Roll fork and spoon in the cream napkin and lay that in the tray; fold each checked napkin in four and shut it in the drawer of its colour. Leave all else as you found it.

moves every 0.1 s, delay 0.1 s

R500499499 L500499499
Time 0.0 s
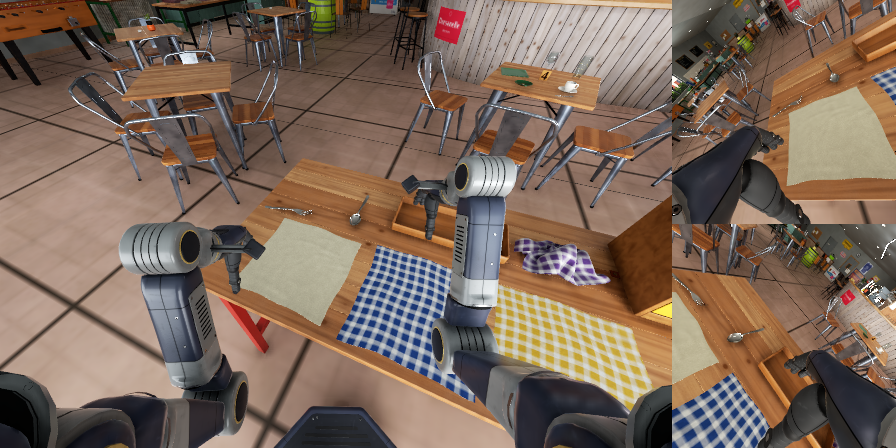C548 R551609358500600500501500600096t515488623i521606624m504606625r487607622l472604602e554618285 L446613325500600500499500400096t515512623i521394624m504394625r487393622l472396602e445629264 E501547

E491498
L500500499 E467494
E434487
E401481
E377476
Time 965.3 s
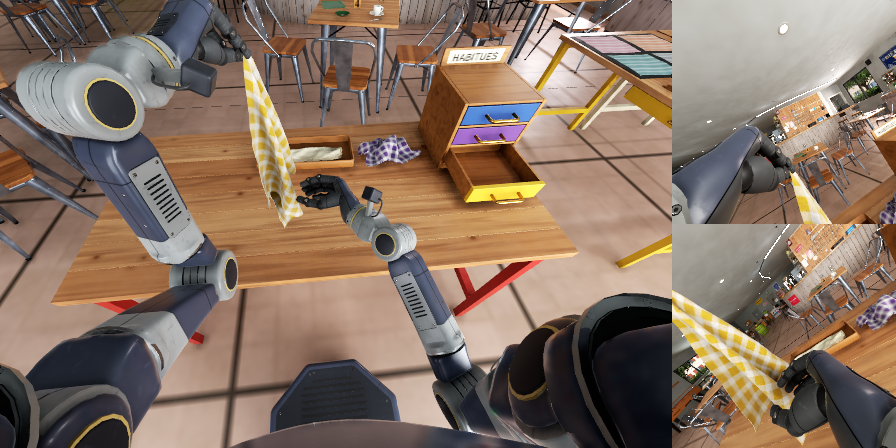C555 R478605348403517515516500599026t515527624i521567625m504568625r488568621l473570609e555630250 L458539361531562572495576436000t513452623i522451625m507446628r487453622l472451609e438603295 E494554

hold
hold
hold
hold
hold
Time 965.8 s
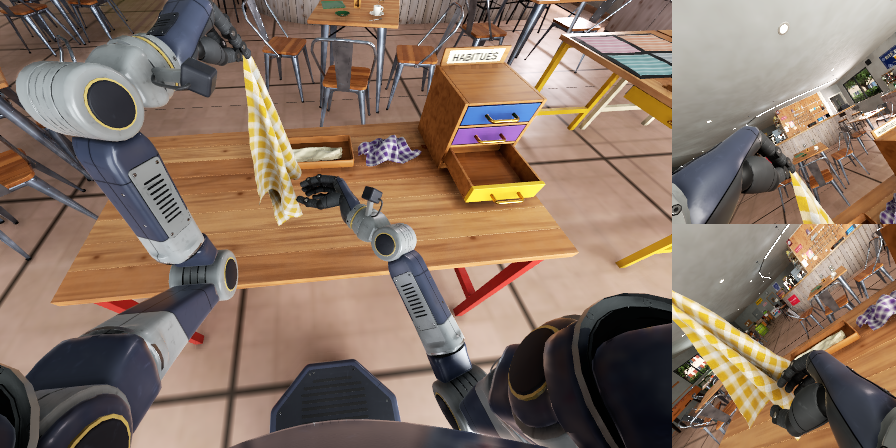C555 R478605348403517515516500599026t515527624i521567625m504568625r488568621l473570609e555630250 L458539361531562572495576436000t513452623i522451625m507446628r487453622l472451609e438603295 E494554

hold
hold
hold
hold
hold
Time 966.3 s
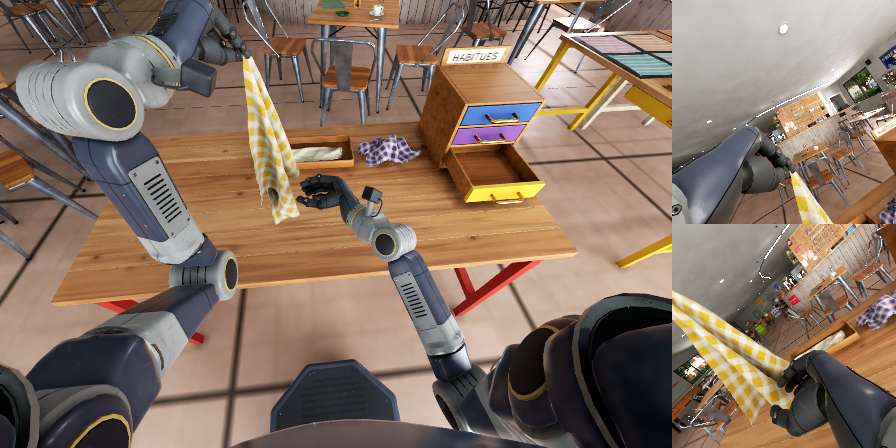C555 R478605348403517515516500599026t515527624i521567625m504568625r488568621l473570609e555630250 L458539361531562572495576436000t513452623i522451625m507446628r487453622l472451609e438603295 E494554

hold
hold
hold
hold
hold
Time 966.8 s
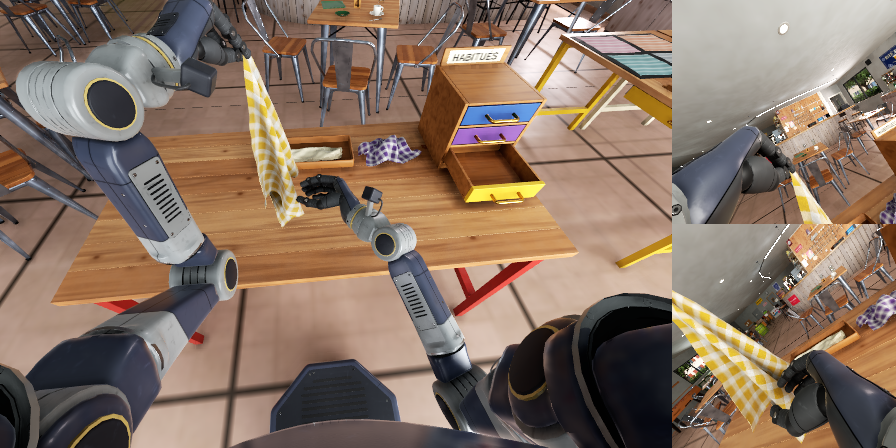C555 R478605348403517515516500599026t515527624i521567625m504568625r488568621l473570609e555630250 L458539361531562572495576436000t513452623i522451625m507446628r487453622l472451609e438603295 E494554

hold
hold
hold
hold
hold
hold
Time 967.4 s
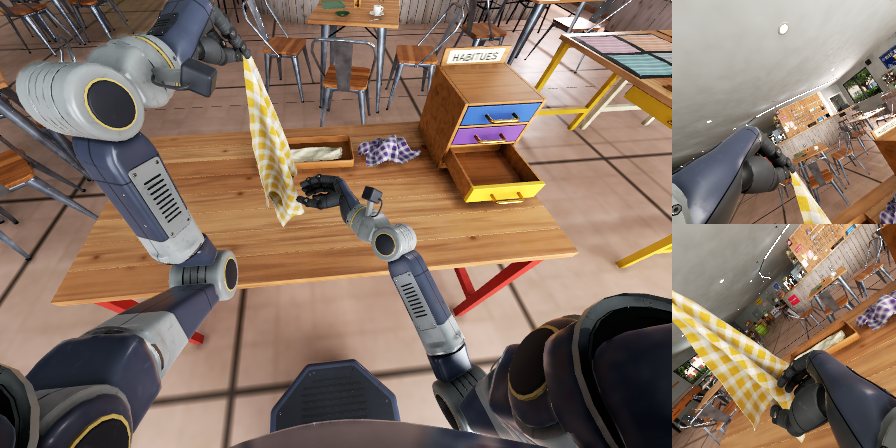C555 R478605348403517515516500599026t515527624i521567625m504568625r488568621l473570609e555630250 L458539361531562572495576436000t513452623i522451625m507446628r487453622l472451609e438603295 E494554

hold
hold
hold
hold
hold
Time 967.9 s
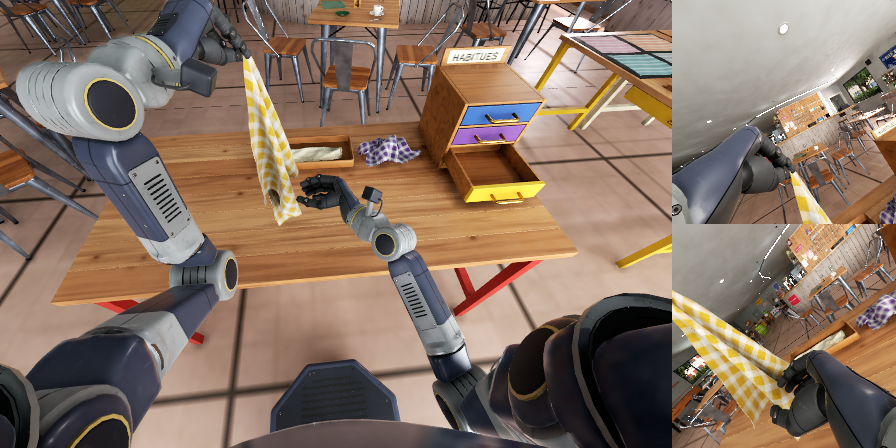C555 R478605348403517515516500599026t515527624i521567625m504568625r488568621l473570609e555630250 L458539361531562572495576436000t513452623i522451625m507446628r487453622l472451609e438603295 E494554

hold
hold
hold
hold
hold
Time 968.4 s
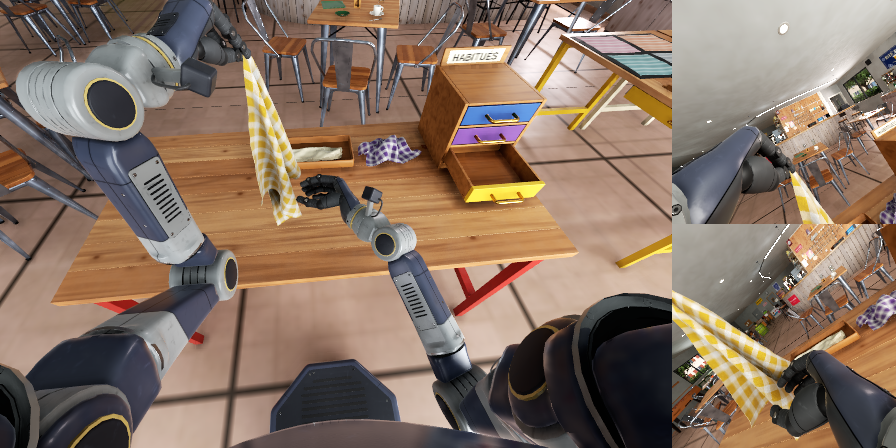C555 R478605348403517515516500599026t515527624i521567625m504568625r488568621l473570609e555630250 L458539361531562572495576436000t513452623i522451625m507446628r487453622l472451609e438603295 E494554

hold
hold
hold
hold
hold
hold
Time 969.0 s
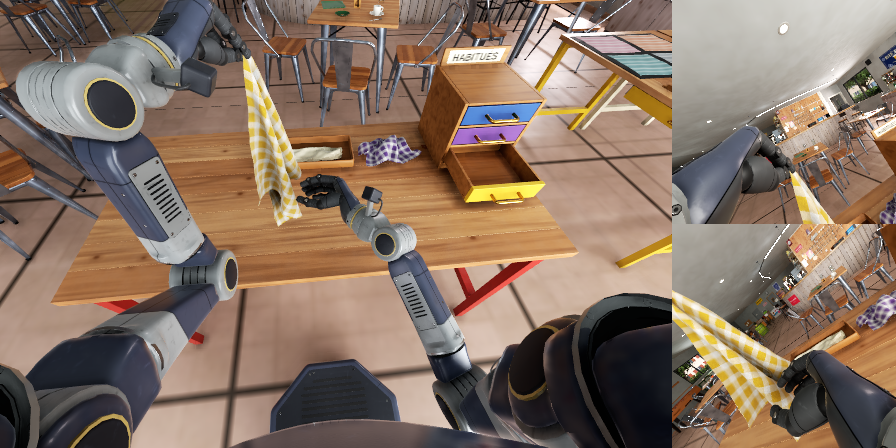C555 R478605348403517515516500599026t515527624i521567625m504568625r488568621l473570609e555630250 L458539361531562572495576436000t513452623i522451625m507446628r487453622l472451609e438603295 E494554

hold
hold
hold
hold
hold
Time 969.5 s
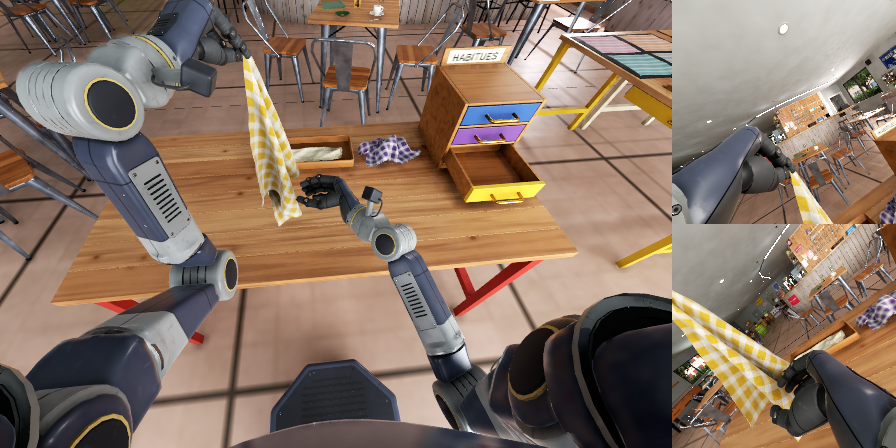C555 R478605348403517515516500599026t515527624i521567625m504568625r488568621l473570609e555630250 L458539361531562572495576436000t513452623i522451625m507446628r487453622l472451609e438603295 E494554

hold
hold
hold
hold
hold
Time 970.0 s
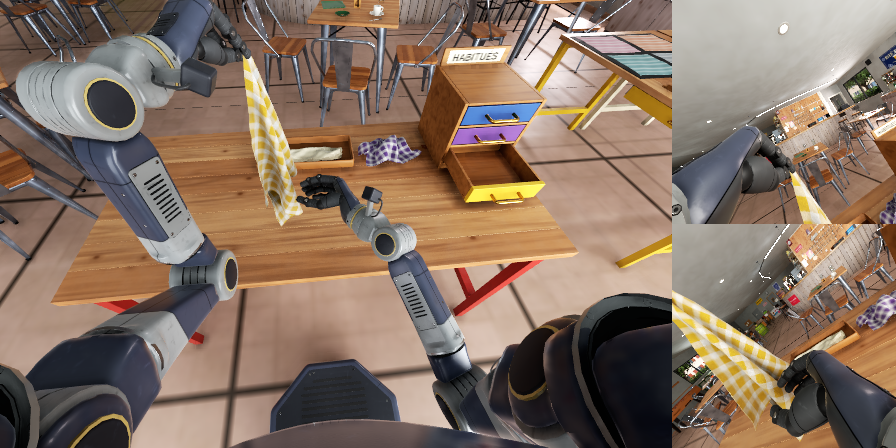C555 R478605348403517515516500599026t515527624i521567625m504568625r488568621l473570609e555630250 L458539361531562572495576436000t513452623i522451625m507446628r487453622l472451609e438603295 E494554

hold
hold
hold
hold
hold
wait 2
